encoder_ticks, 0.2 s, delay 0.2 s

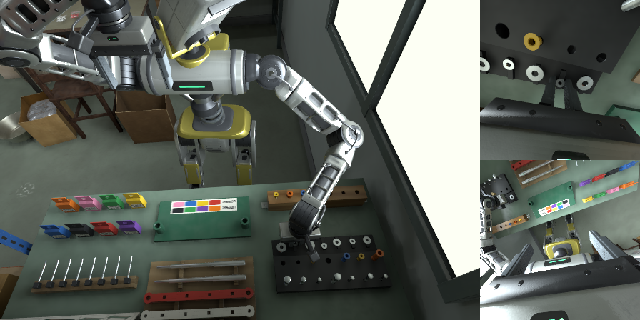R joints 138 20 -77 87 -41 115 -95, 275 -51 545, 0 0 -100, 0 -100 0, 110. L joints 32 53 -44 98 59 -89 39, 415 311 22, -1 0 -100, 12 -99 0, 17. Torso joints 448. Base. Camera 715 207 881, -58 -9 -81, -7 100 -6
3616,2270,1173,3043,1578,3357,967,110,2411,2646,1545,3164,2717,1033,2489,17,448,0,0,2048

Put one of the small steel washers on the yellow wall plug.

3616,2270,1173,3043,1578,3357,967,110,2428,2667,1563,3205,2744,992,2505,0,448,0,0,2048
